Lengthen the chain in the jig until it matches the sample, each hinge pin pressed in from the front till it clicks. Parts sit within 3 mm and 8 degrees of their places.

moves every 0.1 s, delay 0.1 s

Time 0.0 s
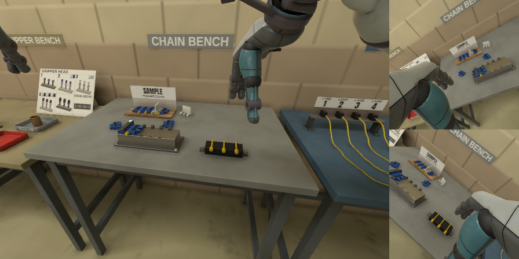C530 R525538343500600500496500600119t521486652i530630654m506630655e635519292 L402521331500600499503499400119t521514652i530370654m506370654e333529239

hold
B504502494
B515508480
B529515462
B540520447
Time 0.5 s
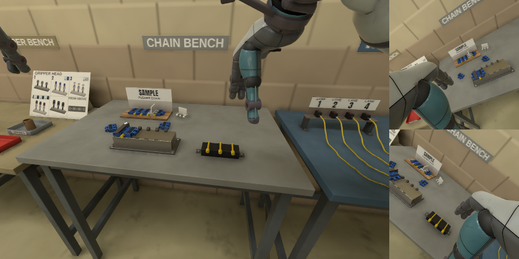C529 R525538343500600501496499600119t521486652i530630654m506630655e634519294 L402520331500600500503500400119t521514652i530370654m506370654e333530237

B546522439
B545522441
B538519450
B525513466
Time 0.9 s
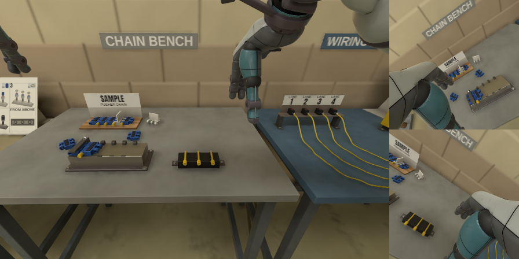C530 R525538343500600500496500600119t521486652i530630654m506630655e634518291 L402521331501600499503499400119t521514652i530370654m506370654e334529233

B510505485
hold
hold
hold
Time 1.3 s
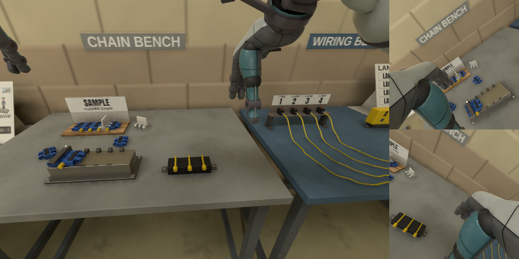C530 R525538343499600500496500600119t521486652i530630654m506630655e635519292 L402521331500600499503499400119t521514652i530370654m506370654e333529239

hold
hold
hold
hold
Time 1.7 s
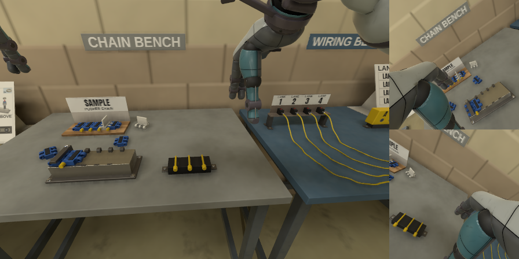C530 R525538343500600500496500600119t521486652i530630654m506630655e635519292 L402521331500600499503499400119t521514652i530370654m506370654e333529238

hold
hold
hold
Lm500501500
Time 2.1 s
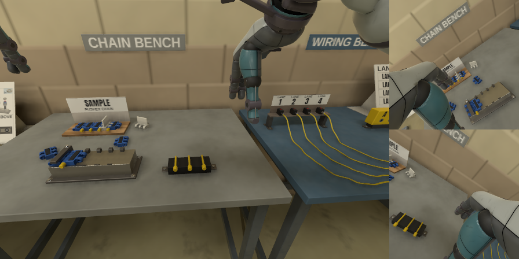C530 R525538343500600500496500600119t521486652i530630654m506630655e635519292 L402521331500600499503499400119t521514652i530370654m506370654e333529239

Li497500500m500518500
Li495500500m500549485
Li493500499m502565457
Lm503551444
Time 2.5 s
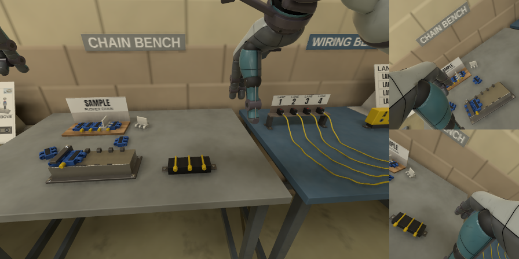C530 R525538343500600500496500600119t521486652i530630654m506630655e635519292 L402521331500600499503499400103t521514652i526371653m506409645e333529239

Lm503523458
Li499500500
Lm500501494
hold
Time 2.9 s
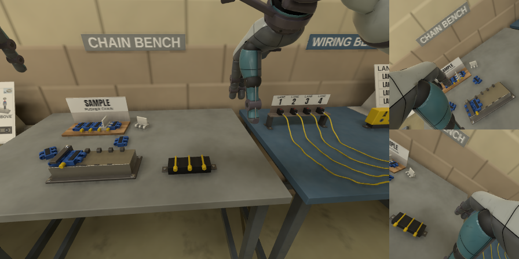C530 R525538343500600500496500600119t521486652i530630654m506630655e635519292 L402521331500600499503499400085t522514652i522370653m509446594e333529239

hold
L496507505500507501500t500498501i500508502
L492514510500515502500t500495502i500512502
L487520514500521502500t500492501i500513501
L485523516501524502500t500490501i500511500
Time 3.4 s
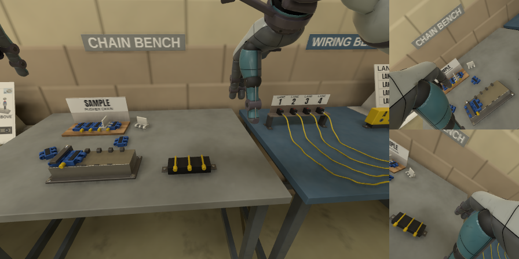C530 R525538343500600500496500600119t521486652i530630654m506630655e635519292 L400523333499600499493499400079t522512653i522379655m509446593e332531238

L485525517501525502500t499490500i499510500
L485525517501526503500t499490500i499510500
L485525517502526503500t500490500i500505500
L485525517502526502500t500489500i500504500
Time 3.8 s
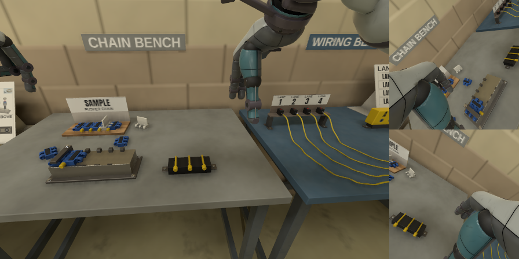C530 R525538343500600500496500600119t521486652i530630654m506630655e635519292 L394533339495600501458499409058t521498653i521393655m509446593e331536235

L485525517502526502500t500499500i500503500e501506501
L485525517502526502500t500491500i501514499m500500498e501504505
L485524517502526502500t500499500i500502500m500500501e501504508
L485525517502526502500t500497500m500500501
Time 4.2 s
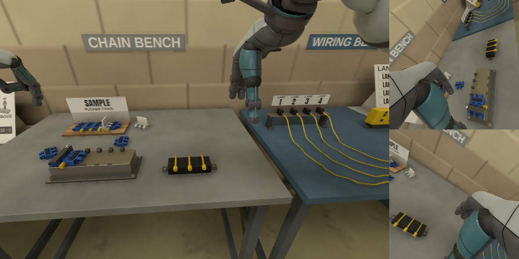C530 R525538343500600500496500600119t521486652i530630654m506630655e635519292 L388544347493600507427500432046t521490654i522401655m509446592e331539236

L484525517503526502500t500499499m500500501
L484525517503527502500t500498500i500498500
L484525516503527501500
L485525516502526501500
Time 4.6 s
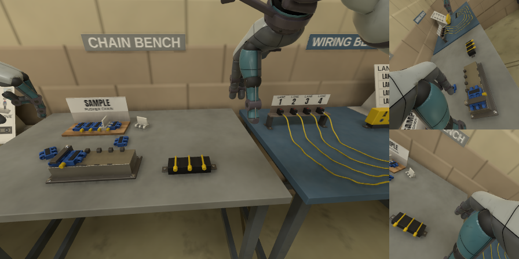C530 R525538343500600500496500600119t521486652i530630654m506630655e635519292 L381554354495599513406500465043t521486653i521399655m509446593e333542242

L485525517502526501500
L485525517503526501500e511504528
L484525517503526501500e512502527
L484524517503526501500
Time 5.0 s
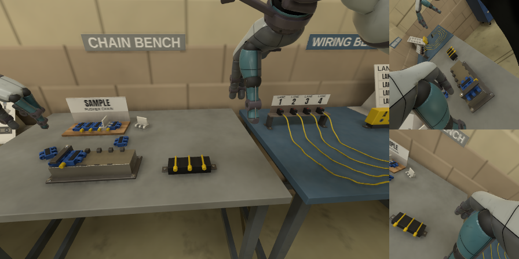C530 R525538343500600500496500600119t521486652i530630654m506630655e635519292 L375565361501598519400501503043t521486654i521399655m509446593e336545252

L484524517502526500500
L484525518502526500500
L484525518502526501500
L485524517502525501500
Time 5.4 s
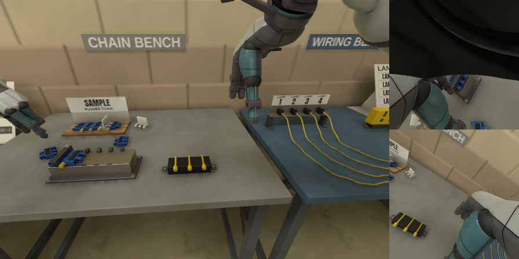C530 R525538343500600500496500600119t521486652i530630654m506630655e635519292 L368575368511597521408502540043t521486654i521399655m509446593e343547266

L487523515502522501500e522499531
L489522513501519501500e520488525
L490520511501516501500e518482521
L493521507501511501500e512490513
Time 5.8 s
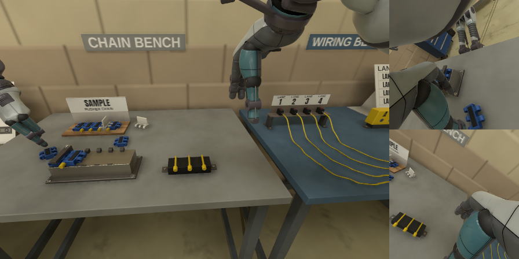C530 R525538343500600500496500600119t521486652i530630654m506630655e635519292 L363585374519596519427501568043t521486654i521399655m509446593e352547279

L496521504501505501500e505500507
L498514501
hold
L500499500500500501500
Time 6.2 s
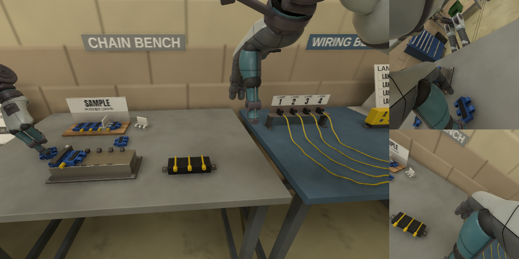C530 R525538343500600500496500600119t521486652i530630654m506630655e635519292 L361593376522596518434501575043t521486654i521399655m509446593e355545283

hold
hold
L500510500
L501519500500501500500
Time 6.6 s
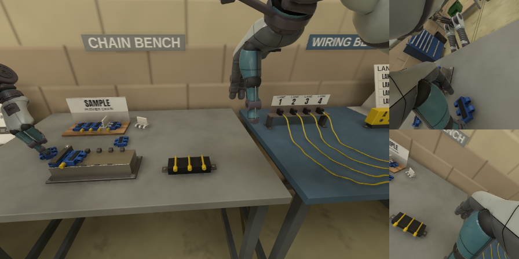C530 R525538343500600500496500600119t521486652i530630654m506630655e635519292 L361593377521596518434500575043t521486654i521399655m509446593e355545283

L501521501
L501515501500501500500
L501508500
hold
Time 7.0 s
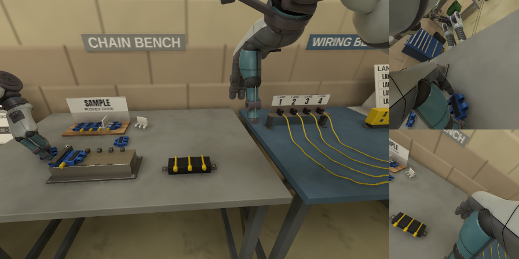C530 R525538343500600500496500600119t521486652i530630654m506630655e635519292 L361600377521596518435500576043t521486654i521399655m509446593e356549283

hold
hold
L499501501t500499500i500502500
L499500501501500500500t500496500i500505500
L499500500t500495500
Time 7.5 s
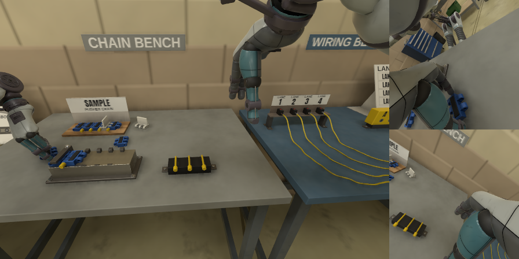C530 R525538343500600500496500600119t521486652i530630654m506630655e635519292 L361601377521596518435500576043t521486654i521399655m509446593e356549284

L499500500500500500500i500505500
Lt500496500i501505500
Lt500496500i501505500
Lt500499500i500502500
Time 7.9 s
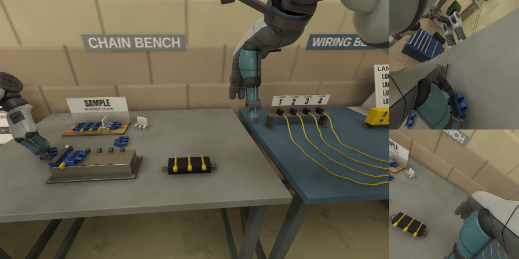C530 R525538343500600500496500600119t521486652i530630654m506630655e635519292 L361601377521596518435500576035t521481654i521405655m509446593e356549284

L500498500t501494499i501507499m500500497
L500487500t501488498i501512498m500501496
L502473499500498500500t501486498i502514498m500501496e498487499
L507459497500492500500t501485498i502515498m500500496e491482488
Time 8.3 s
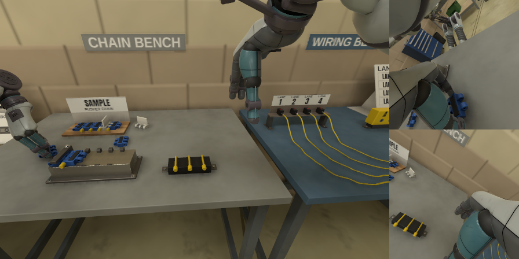C530 R525538343500600500496500600119t521486652i530630654m506630655e635519292 L361597377521596518435500576033t522480653i522406654m509446590e356548283

L512452494500485501500m500500496e484481479
L516456492500478500500m500500496
L519463492500475499500m500500496
L519476492500473499500
